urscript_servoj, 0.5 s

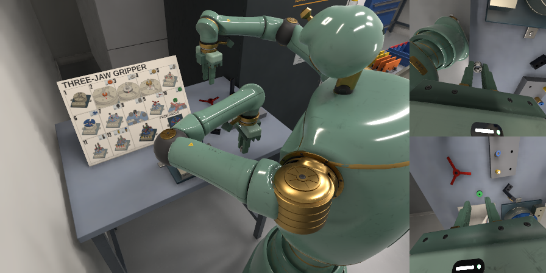R joints 113 33 -93 79 -121 119 118, 580 -199 175, 0 0 -100, -93 38 0, 33. L joints 92 4 -88 115 123 -118 26, 328 -41 57, 0 1 -100, 83 -56 0, 18. Torso joints 261. Base. Camera 77 567 685, 42 -62 -67, -83 -56 0
servoj([1.9802, 0.5674, -1.6147, 1.3725, -2.1087, 2.0692, 2.0663]) # right
rq_move(180) # right
servoj([1.6120, 0.0780, -1.5277, 2.0065, 2.1399, -2.0540, 0.4453]) # left
rq_move(212) # left
set_torso([0.261])
set_base([0.000, 0.000, 0.0000])

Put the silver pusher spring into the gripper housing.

servoj([1.9803, 0.5666, -1.6147, 1.3719, -2.1088, 2.0693, 2.0664]) # right
servoj([1.6543, 0.0947, -1.5050, 1.9971, 2.1934, -2.0594, 0.4241]) # left
rq_move(255) # left
